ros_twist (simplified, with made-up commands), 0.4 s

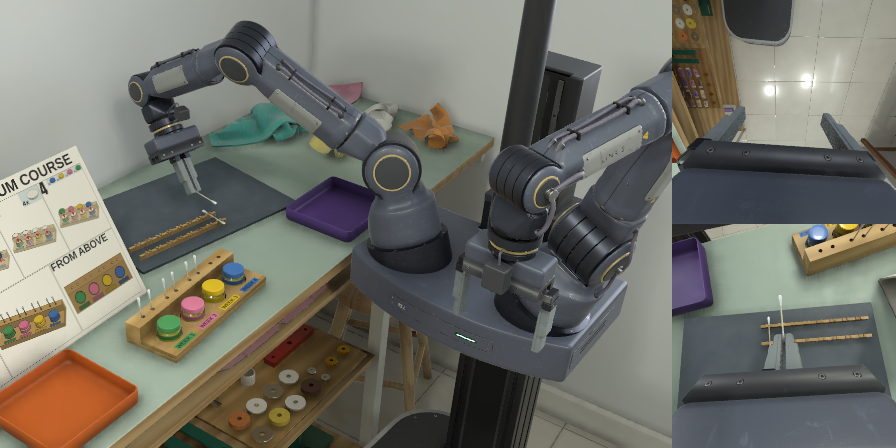R 199 -599 91, 6 58 -81, 99 -10 0, 4. L 396 203 264, 0 0 -100, 0 100 0, 110. Base. Camera 1292 570 977, -69 -50 -52, -61 79 5

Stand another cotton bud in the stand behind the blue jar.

right_twist: {linear: {x: 0.053, y: 0.072, z: 0.044}, angular: {x: -0.70, y: 0.08, z: -0.01}}
right_gripper: {position: 0.000}
left_twist: {linear: {x: 0.000, y: 0.001, z: 0.000}, angular: {x: 0.00, y: 0.00, z: 0.00}}
left_gripper: {position: 0.110}
cmd_vel: {linear: {x: 0.000, y: 0.000}, angular: {z: 0.000}}
